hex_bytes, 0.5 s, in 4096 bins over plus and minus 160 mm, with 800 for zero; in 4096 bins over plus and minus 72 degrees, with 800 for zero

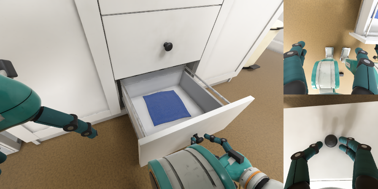R 219 427 180, -33 47 82, -93 0 -37, 42, tips 0 -30 145, 12 29 146, -12 30 146. L -166 210 77, 0 100 0, 93 0 37, 126, tips 0 75 145, 12 -74 147, -12 -74 147. Camera 626, 0 72 70, 100 0 0

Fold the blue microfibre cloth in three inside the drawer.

42F8575477F88287F6AA5800800800800800800800800800800800800800800800000800800800800800800800800800
